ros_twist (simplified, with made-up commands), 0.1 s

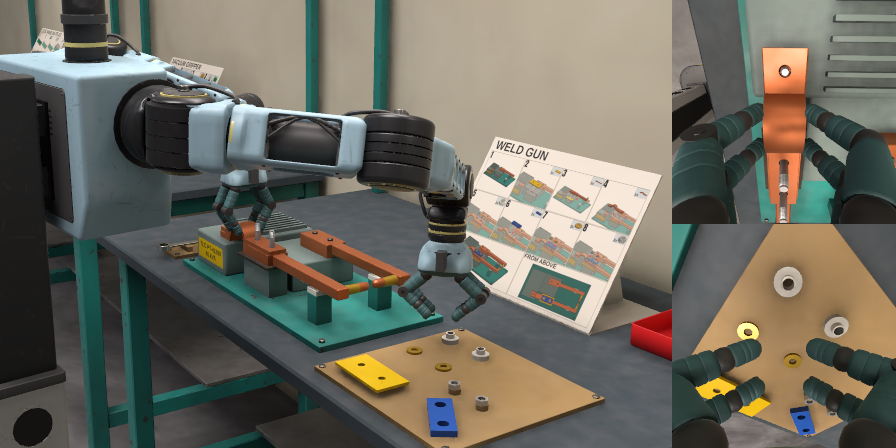R 488 -311 51, -9 -8 -99, 57 -82 1, 32, tips 19 -24 109, 19 24 109, -19 24 109, -19 -24 109. L 442 188 108, 0 0 -100, 99 -10 0, 29, tips 19 23 130, 19 -23 131, -19 -23 131, -19 23 131. Base. Camera -523 -1290 611, 60 75 -27, 78 -63 1

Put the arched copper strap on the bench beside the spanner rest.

right_twist: {linear: {x: -0.194, y: -0.060, z: 0.156}, angular: {x: 0.03, y: -0.28, z: -1.39}}
right_gripper: {position: 0.032}
right_thumb: {thumb_x: 0.000, thumb_y: 0.000, thumb_z: 0.000}
right_index: {index_x: 0.000, index_y: 0.000, index_z: 0.000}
right_middle: {middle_x: 0.000, middle_y: 0.000, middle_z: 0.000}
right_ring: {ring_x: 0.000, ring_y: 0.000, ring_z: 0.000}
left_twist: {linear: {x: -0.002, y: -0.002, z: 0.104}, angular: {x: 0.00, y: 0.00, z: 0.00}}
left_gripper: {position: 0.015}
left_thumb: {thumb_x: 0.000, thumb_y: 0.000, thumb_z: 0.000}
left_index: {index_x: 0.000, index_y: 0.000, index_z: 0.000}
left_middle: {middle_x: 0.000, middle_y: 0.000, middle_z: 0.000}
left_ring: {ring_x: 0.000, ring_y: 0.000, ring_z: 0.000}
cmd_vel: {linear: {x: 0.000, y: 0.000}, angular: {z: 0.00}}
